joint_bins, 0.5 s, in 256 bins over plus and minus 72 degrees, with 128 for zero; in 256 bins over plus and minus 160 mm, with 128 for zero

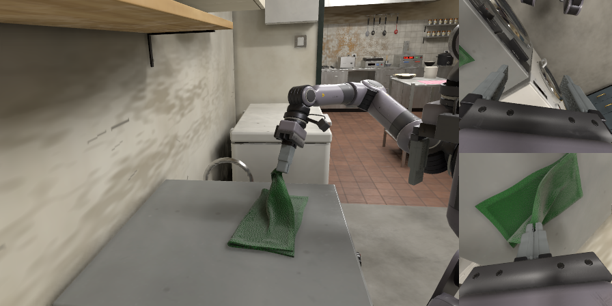R joints 51 123 -42 112 -57 65 -114, 330 -501 110, 48 15 -87, 80 32 50, 4. L joints 136 -12 -105 52 -41 101 -118, 398 -69 220, 0 0 -100, 0 100 0, 94. Torso joints 227. Camera 932 122 434, -54 -79 -31, -82 58 -4

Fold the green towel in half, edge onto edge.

139 145 103 153 126 110 125 11 128 128 128 128 128 128 128 255 128
